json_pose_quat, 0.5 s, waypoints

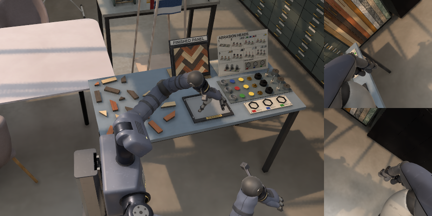R 574 -253 360, 0 0 -100, 100 0 0, 96, tips 15 -12 123, 21 106 124, 4 106 125, -13 107 122, -28 104 102. L 501 239 422, 0 0 -100, -100 0 0, 96, tips 15 12 123, 21 -106 124, 4 -106 125, -13 -107 122, -28 -104 102. Base. Camera 6 -762 1530, 17 68 -72, 98 -19 5
{"right": {"position": [0.574, -0.253, 0.360], "rotation": [0.001, -0.707, -0.707, 0.001], "gripper": 0.096, "thumb": [0.015, -0.012, 0.123], "index": [0.021, 0.106, 0.124], "middle": [0.004, 0.106, 0.125], "ring": [-0.013, 0.107, 0.122], "little": [-0.028, 0.104, 0.102]}, "left": {"position": [0.501, 0.239, 0.422], "rotation": [0.001, 0.707, -0.707, -0.001], "gripper": 0.096, "thumb": [0.015, 0.012, 0.123], "index": [0.021, -0.106, 0.124], "middle": [0.004, -0.106, 0.125], "ring": [-0.013, -0.107, 0.122], "little": [-0.028, -0.104, 0.102]}, "base": [0.000, 0.000, 0.000]}

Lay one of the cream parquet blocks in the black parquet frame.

{"right": {"position": [0.573, -0.253, 0.361], "rotation": [0.000, -0.707, -0.707, 0.000]}, "left": {"position": [0.500, 0.239, 0.423], "rotation": [0.000, 0.707, -0.707, 0.000]}, "base": [0.116, 0.017, 0.293]}
